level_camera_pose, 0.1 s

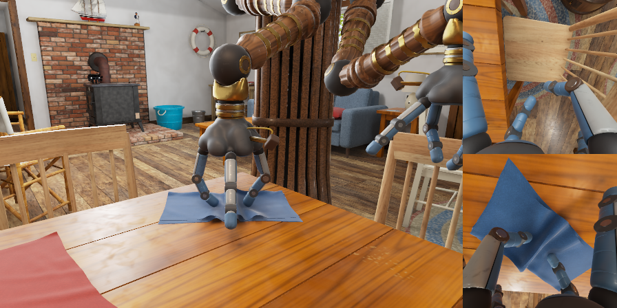R -1 273 664, 0 100 0, -100 0 0, 52, tips 0 -35 179, 143 0 160, 0 36 178, -146 0 157. L 427 170 628, 0 100 0, 2 0 100, 30, tips 0 25 179, 146 0 157, 0 -25 179, -146 0 157. Camera 1051, 0 25 97, 100 0 0
R500568416500600500400500500052t500500500i500500500m500500500r500500500 L607543407500600500502500600030t500500500i500500500m500500500r500500500

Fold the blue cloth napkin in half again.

R500569416500600500400500500045t500504500i503500498m500496500r499500500 L607543407500600500502500600031
